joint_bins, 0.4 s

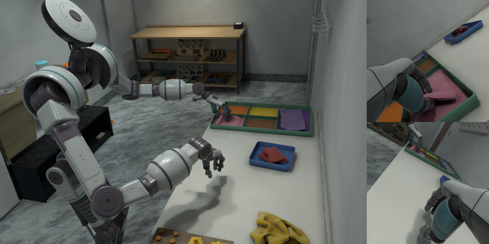R joints 53 31 -52 101 59 -61 -16, 647 20 68, 4 7 -100, 42 90 8, 41, tips 21 27 153, 30 88 155, 6 88 155. L joints 10 52 10 83 83 -42 -39, 632 654 40, 27 -6 -96, -94 22 -28, 13, tips 22 -41 154, 29 -75 155, 6 -74 154. Torso joints 530. Base. Camera 842 -1306 1024, -21 87 -45, 98 20 -7

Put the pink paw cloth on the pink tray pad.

128 128 128 128 128 128 128 88 128 128 128 128 128 128 128 128 128 126 139 124 135 118 117 150 45 128 131 128 128 126 128 128 126 128 128 128 128 128
